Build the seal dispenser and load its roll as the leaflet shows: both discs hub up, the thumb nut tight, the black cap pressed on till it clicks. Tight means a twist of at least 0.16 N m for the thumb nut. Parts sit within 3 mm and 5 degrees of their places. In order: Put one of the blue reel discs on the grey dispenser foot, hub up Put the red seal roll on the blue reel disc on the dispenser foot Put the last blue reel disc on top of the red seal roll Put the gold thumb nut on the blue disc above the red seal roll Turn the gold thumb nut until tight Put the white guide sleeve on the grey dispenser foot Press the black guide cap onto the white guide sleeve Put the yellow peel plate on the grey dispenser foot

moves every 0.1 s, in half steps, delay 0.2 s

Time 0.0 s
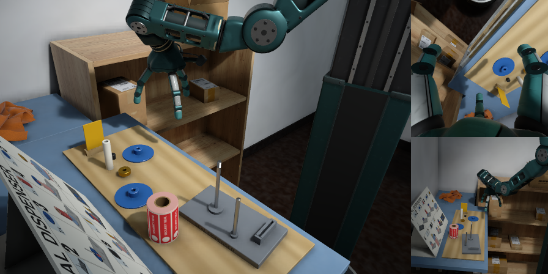C531 R478590446500600500444500417148t500416653i573542653m427542653e534535423

hold
R499502496500496500500t500506500i495497500m505497500
R495504488500490500500t500512500i490494500m510494500
R493508477500482500500t500511500i490494500m510494500
R488512465501472498500t500509500i491495500m509495500
R486514452499466497500t500506500i491495500m509495500
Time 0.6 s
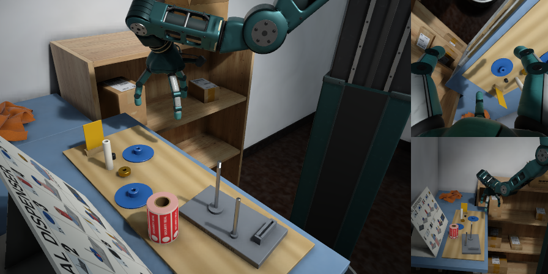C531 R477591443500600500450500414130t500427653i563537653m437537653e534535421

R486512443499462497500t500505500i491495500m509495500
R488514439498462499500t500505500i491495500m509495500
R487514441498462499500t500507500i491495500m509495500
R487514441498462499500t500508500i490494500m509495500
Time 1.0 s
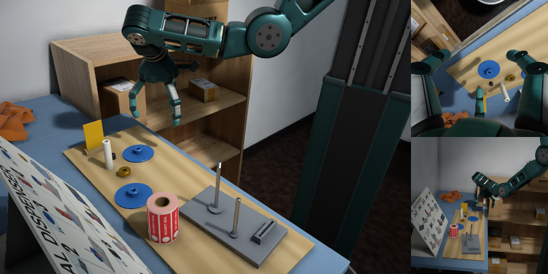C531 R475593434502600500470500404111t500433653i554531653m446531653e534535417

R489514442498462499500t500508500i490494500m510494500
R488514444498462499500t500508500i490494500m510494500
R486514443498462499500t500508500i490494500m510494500
R487514441500460500500t500508500i489494500m511494500
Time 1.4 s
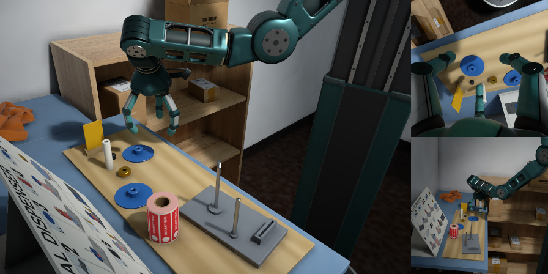C531 R472597420503600499501499400085t500444653i541524653m458524653e536537410

R488512439499460502500t500509500i489494500m511494500
R490512440497462501500t500512500i490494500m510494500
R490514440497462501500t500512500i495497500m505497500
R490514440499462502500t500513500i497498500m504498500
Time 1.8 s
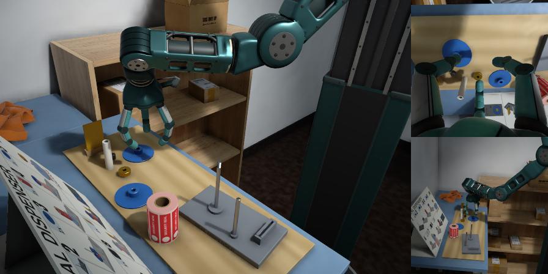C531 R469599408503600499529499404058t500456653i529517653m471517653e537537405

R490512440499462502500t500503499i495497498m505497498
R490510440499462502500t500510496i486492494m515492494
R490510440499462504500t500505500i500500499m500500499
R493512443499462504500t500508498i495497498m505497498
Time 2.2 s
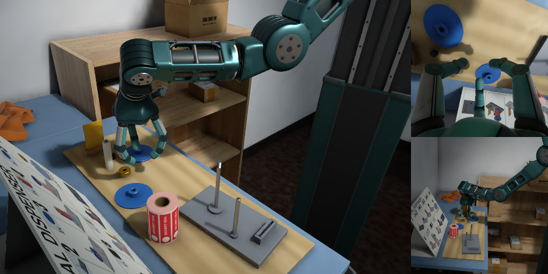C531 R467602396503600500554499416039t500467652i522512651m478512651e538537400

R494512446499464504500t500498502i507504503m493504503
R495508455499472504500t500499501
R498506468499480502500
R499504483499488502500
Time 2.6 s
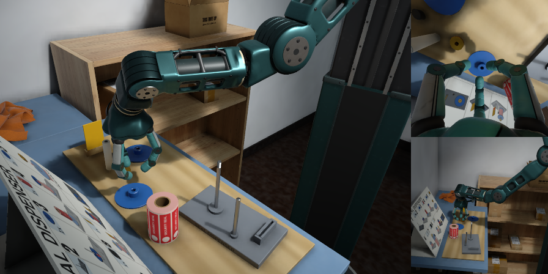C531 R466604385500600500573500432039t500470652i523513652m477513652e539537396

hold
hold
hold
hold
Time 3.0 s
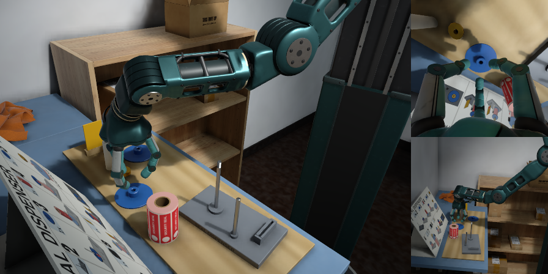C531 R465605382500600500577500436041t500471652i525515652m475514652e540537395

R503510499
R503522497
R502530494
R499534496
R499532497
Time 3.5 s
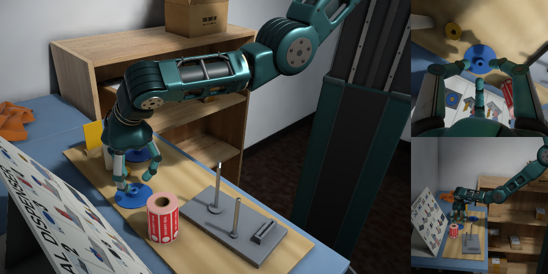C531 R466608382500600500576500436041t500471652i525515652m475514652e539536395

R498528499t500503500i498499500m502499500
R499518502t500508500i493496500m507496500
R502508501t500512500i490494500m510494500
R502502501t500511500i490494500m510494500
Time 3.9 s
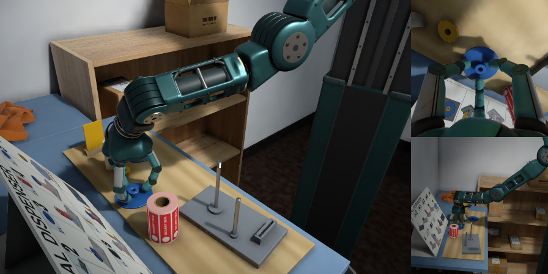C531 R466614382500600500576500436036t500474652i523513652m477513653e537534394

Rt500504499i494497498m506497498
Rt500508496i489494494m511494494
Rt500512493i484491490m516491490
hold
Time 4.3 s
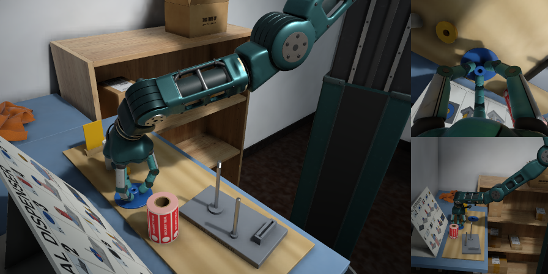C531 R466614382500600500576500436019t500482652i516509652m485509652e537534394

Rm514492492
hold
Rt500511495
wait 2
R500484500
R503462499
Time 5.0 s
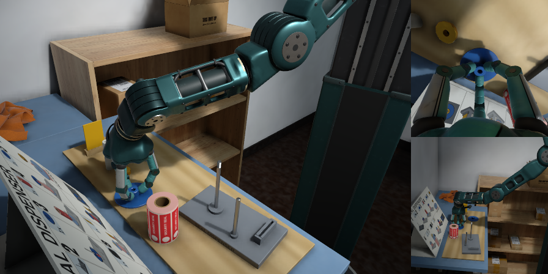C531 R466615382500600500576500436018t500483651i515509651m485509651e537534394

R509436497500498500500
R522418496t500512494i485491491m515491491
R537412491501496498500t500513494i483490491m516490491
R550414487
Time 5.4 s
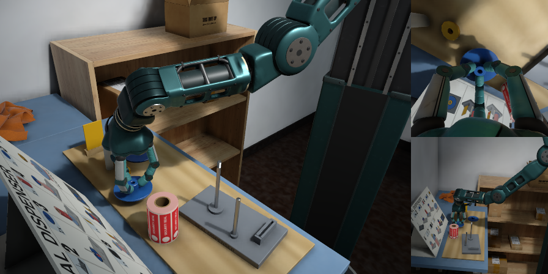C531 R467605381499600500577500436018t500483651i515509651m485509651e543539395

R567420481501496498500
R578428478i484490490
R587436477501496498500
R593444477
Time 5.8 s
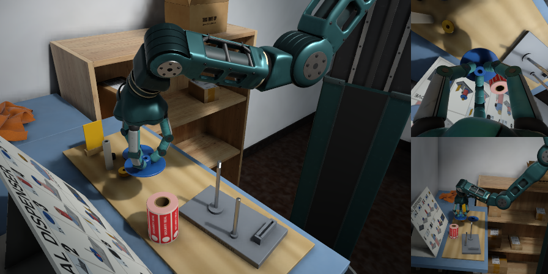C531 R478588378499600500578501438018t500483651i515509652m485509651e552545396

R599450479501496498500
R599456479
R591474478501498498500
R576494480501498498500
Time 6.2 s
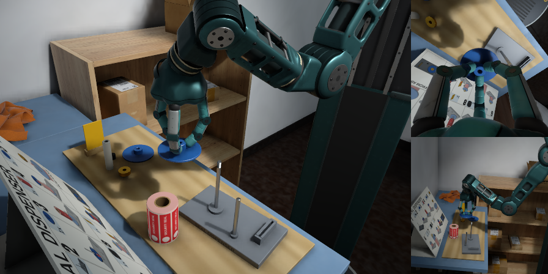C531 R498576374499600500580501440017t500483651i515509651m485509651e562550396

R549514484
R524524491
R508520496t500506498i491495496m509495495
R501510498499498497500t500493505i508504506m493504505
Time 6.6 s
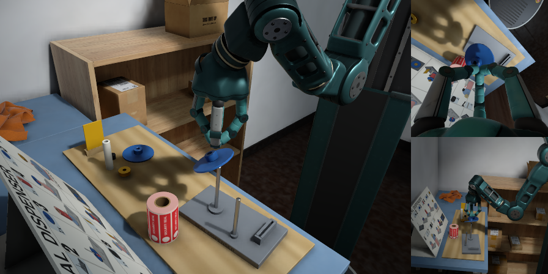C531 R511576370499600500580501441000t500492648i506504646m494504647e569552397

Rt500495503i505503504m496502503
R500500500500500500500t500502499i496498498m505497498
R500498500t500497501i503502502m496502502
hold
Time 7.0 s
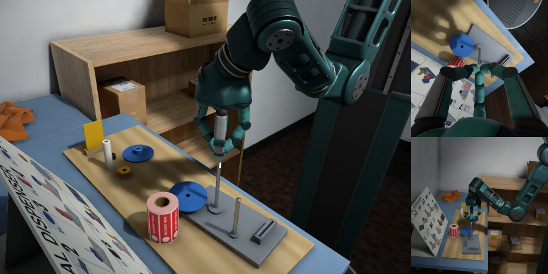C531 R512578370500600500581500441007t500487651i510506650m490506650e570552397

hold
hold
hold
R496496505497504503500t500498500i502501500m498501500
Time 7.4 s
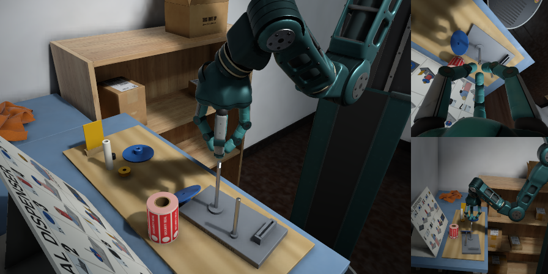C531 R512578370500600500581500441013t500485652i513507652m487507652e569552397

R494494511496510507500t500493500i507504500m493504500
R492494518494516513500t500491500i508505500m492504500
R488498524491522516500
R487504529488526517500
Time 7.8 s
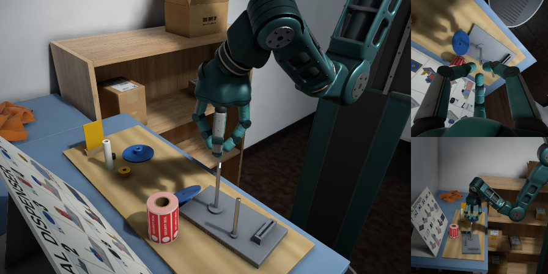C531 R511577371498600498579501438018t500482652i515509652m485509652e570552398

R488510530488526519500
R491518529487526521500
R492526525485526520500
R491536520483526522500
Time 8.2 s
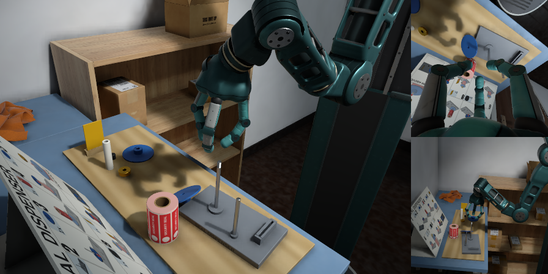C531 R508578377483598491565505424032t500476652i521512652m479512652e576555404

R493542517483524522500
R496546513481524521500
R496546513481522521500
R496548511479522521500
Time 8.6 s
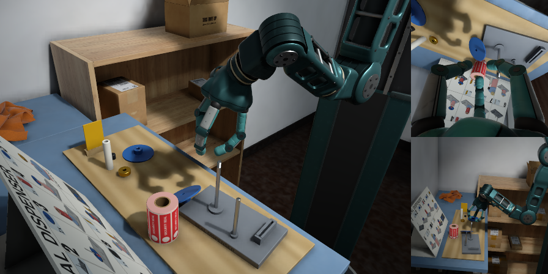C531 R505585381466593484550504413032t500475652i521512652m479512652e585557411

R497550510479520521500
R499552504478516523500
R502552501481510521500
R506540495488502517500
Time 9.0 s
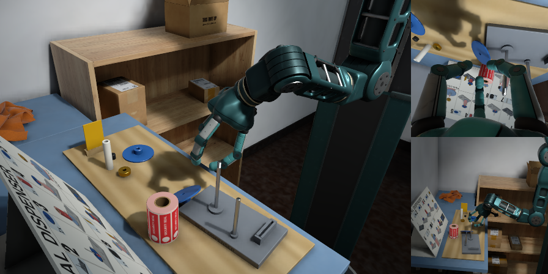C531 R504595383450584477536496407032t500475652i521512652m479512652e594557418

R505524491496496511500
R502510492
hold
hold
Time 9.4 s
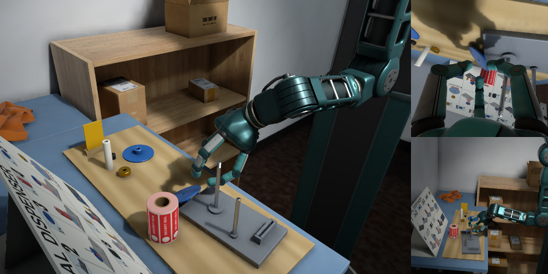C531 R505602381441576472536494407032t500475652i521512652m479512652e598557421

hold
hold
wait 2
R495506494
R490514491
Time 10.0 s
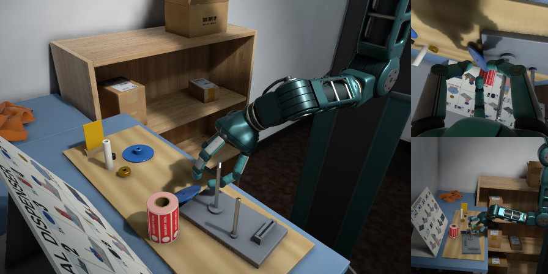C531 R505602381441576472536494407032t500475652i521512652m479512652e598557421

R487518488
R487518488502498501500
R485518487
R488516490t500502500i498499500m502499500
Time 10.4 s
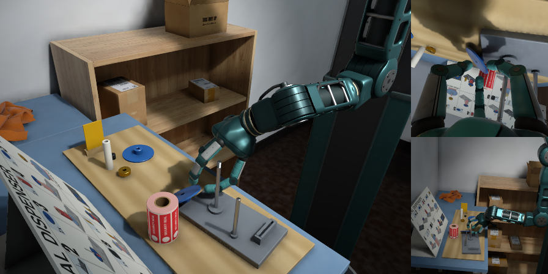C531 R502605379441576472536494407032t500475652i521512652m479512652e595557419

R492510493t500504500i496498500m504498500
hold
Rt500504500i496498500m504498500
Rt500504500i496498500m504498500
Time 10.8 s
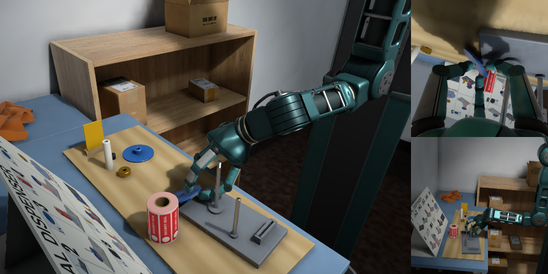C531 R500608378441576472537494407026t500479652i519511652m482511652e593557417

Rt500504500i496498500m504498500
Rt500504500i496498500m504498500
Rt500504500i496498500m504498500
Rt500504500i496498500m504498500
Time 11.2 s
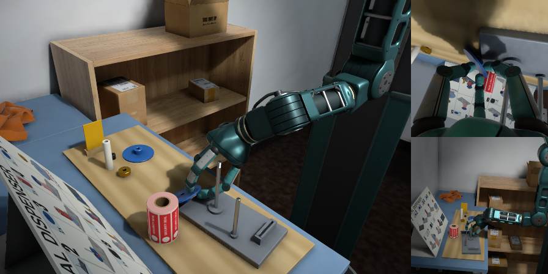C531 R501608378441576472537494407016t500484652i514508652m486508652e593557417

Rt500504500i496497500m504498500
Rt500504500i499500500m504498500
Rt500505500m505497500
Rt500505500m505497499
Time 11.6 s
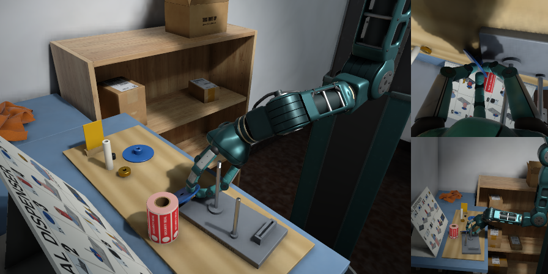C531 R501608378441576472537494407010t500487652i512507653m489507653e593557417

Rt500505500m506497499
Rt500502499i496498498m503498498
Rt500506496i488493494m510494494
Rt500511493i481489489m517490489
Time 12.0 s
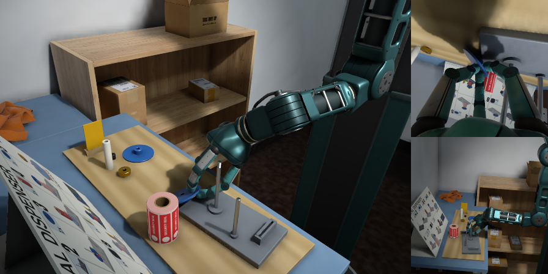C531 R501608378441576472537494407006t500492653i515508654m492505654e593557417

R500500500t500515491i476486485m521488485
R497492501i477487485
R494484505
R492474506
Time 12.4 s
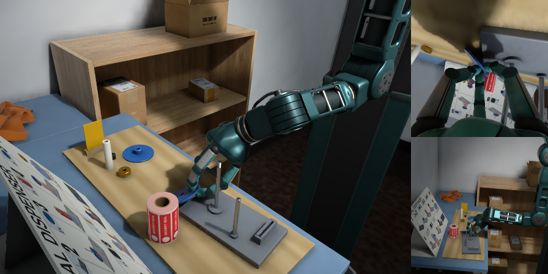C531 R500607378441576472537494407002t500494651i513507653m493504652e593557417

R489472507
R487470507t500508495i485492491m514492491
R487470507i486492492
R488470505
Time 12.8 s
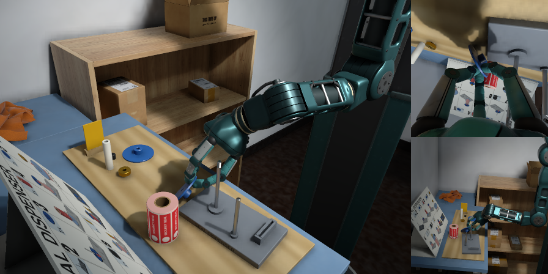C531 R498601379441576472537494407000t500494651i511506652m494504652e593557417

R491476503
R493486502
R497494501
R500498500499500502500
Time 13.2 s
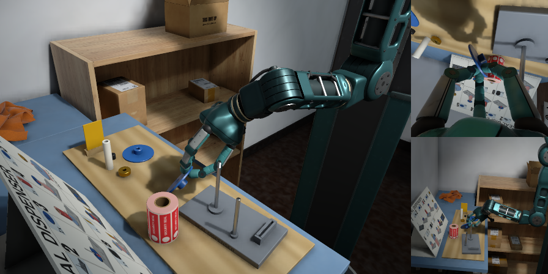C531 R496597380441576472537494407001t500494651i511506652m494504652e592557416

hold
R500500500
hold
hold
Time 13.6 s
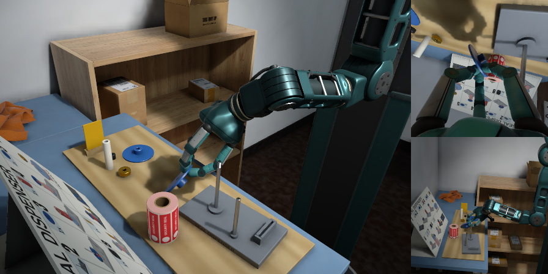C531 R496597380441576472537494407001t500494651i511506652m494504652e592557416

R495500503494504498500
R492498506490510497500
R487498508483516495500
R485500508477520495500
R484500505473524494500
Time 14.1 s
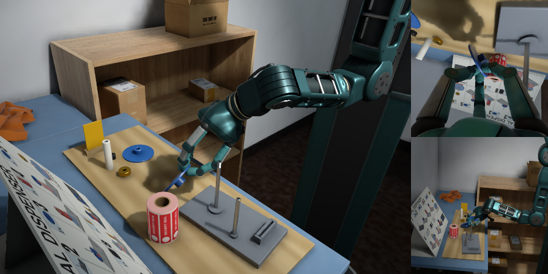C531 R495596381441575471532490406001t500494651i511506652m494504652e591557416

R484500503471524491500
R482498505469524490500
R482498505470526488500
R482498503472526489500
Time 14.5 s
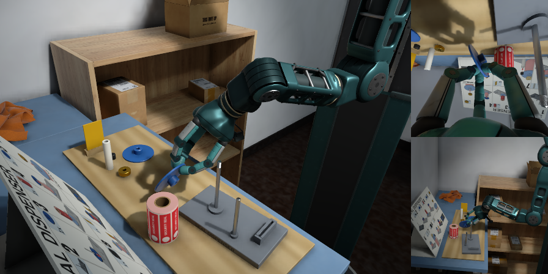C531 R491596382439572466513467407001t500494651i511506652m494504652e587557414

R482498503472524489500
R484500503472524489500
R484500503472524489500
R484500503470524488500
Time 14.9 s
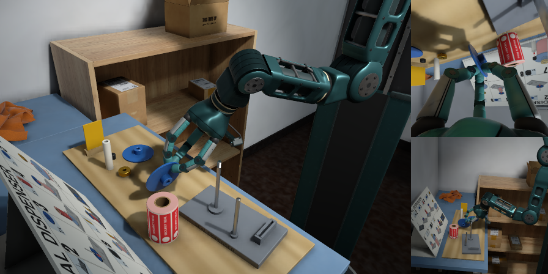C531 R487596382438569462494448415001t500494651i511506652m494504652e583557413

R484500503471524487500
R484500503471524487500
R485500502471524487500
R485500502471524485500
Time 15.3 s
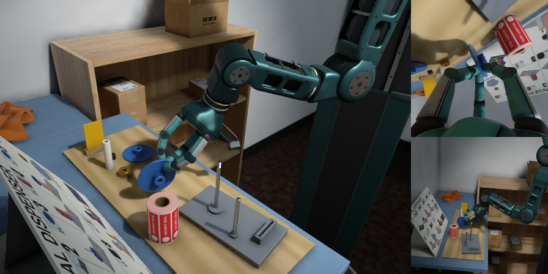C531 R484596383437566459475433430001t500494651i511506652m494504652e579556412

R484502503473522485500
R484504503473522485500
R486504504471522485500
R486504504472524483500
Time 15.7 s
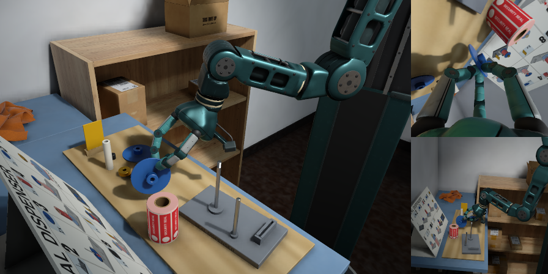C531 R481596383437564456457424451001t500494651i511506652m494504652e574555412

R486506506472522483500
R486508504472522481500
R486506506472522481500
R486506504474522481500
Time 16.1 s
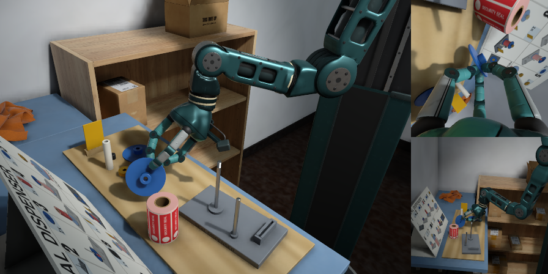C531 R478598384438563454441423475001t500494651i511506652m494504652e569554413

R486506504474522481500
R488506505474522481500
R488504505472522481500
R488504505473522479500
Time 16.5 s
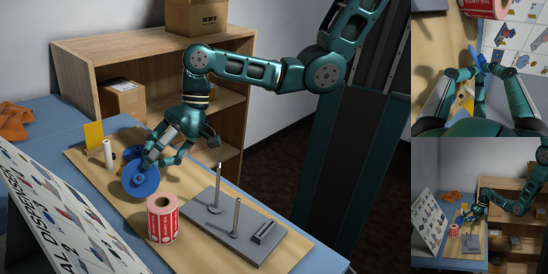C531 R475599385438563452429430499001t500494651i511506652m494504652e564553415

R488504505475522480500
R488506505475522480500
R490508505475522480500
R490508505477522478500
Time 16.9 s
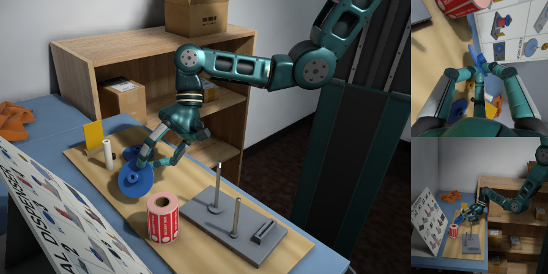C531 R473600386440563450421443524001t500494651i511506652m494504652e559551417

R492508504481520479500
R493506502486516485500
R496506501491510489500
R497504501495504494500
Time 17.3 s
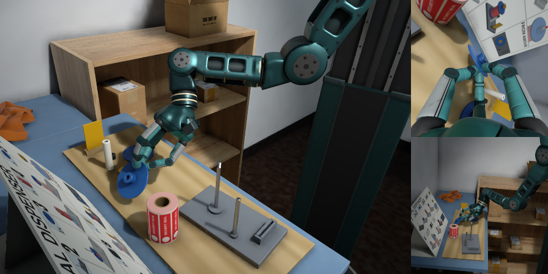C531 R471602387442564450419459542001t500494651i511506652m494504652e556549418

hold
hold
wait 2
R502508501
R502518501
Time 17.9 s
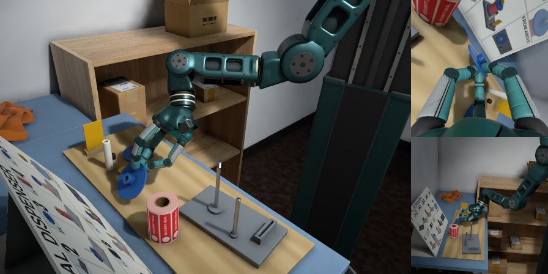C531 R470602387442564450419462544001t500494651i511506652m494504652e555549419

R502522501
R502520501
R507518504
R510516507
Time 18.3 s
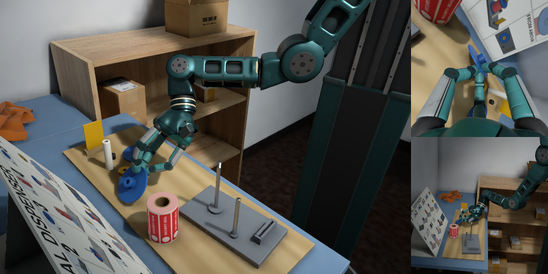C531 R471606387442564450419462544001t500494651i511506652m494504652e554549419

R512516510
R508516509
R506516506
R505516504
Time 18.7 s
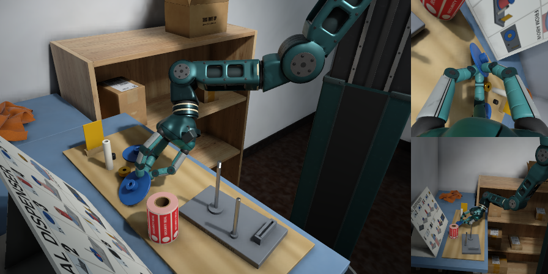C531 R473609388442564450419462544001t500494651i511506652m494504652e555549419

R503512503
Rt500507496i489494494m510494493
R500502500t500502499i496498498m504498498
R500502500t500499500i501500500m499500500
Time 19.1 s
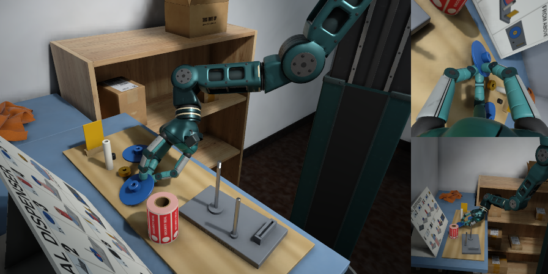C531 R474612389442564449419462544001t500493651i511506652m494504652e556549420

Rt500499500
Rt500498500i501501500m499501500
Rt500498500i501501500m498501500
Rt500493500i505503500m494504499
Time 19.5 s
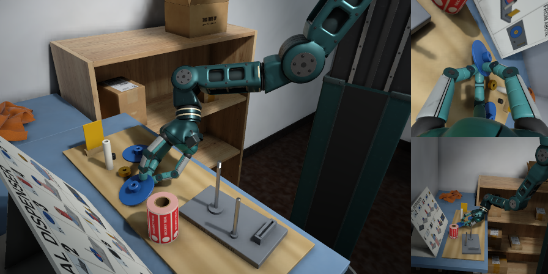C531 R474612390442564450419462544005t500492651i513507652m492505653e556549420

Rt500486500i511506500m487508499
Rt500482501i514508500m484509500
Rt500482501i515509501m484509501
Rt500483501i515509501m484509501
